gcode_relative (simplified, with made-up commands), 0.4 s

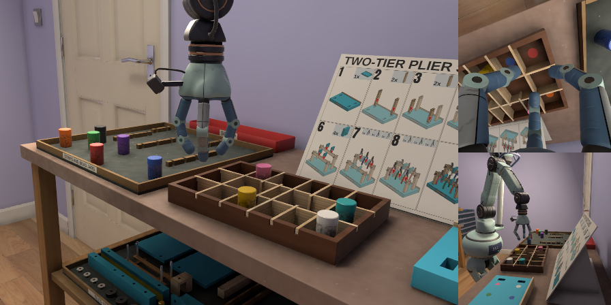R 392 -86 98, 0 -1 -100, 50 87 -1, 46, tips 0 -31 147, 27 16 147, -27 16 147. Base. Camera 84 -712 280, 48 84 -26, 87 -49 4

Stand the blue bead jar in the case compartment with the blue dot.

G91 G1 X-25.8 Y73.8 Z-1.7 A0.0 B0.0 C0.0 S46.2
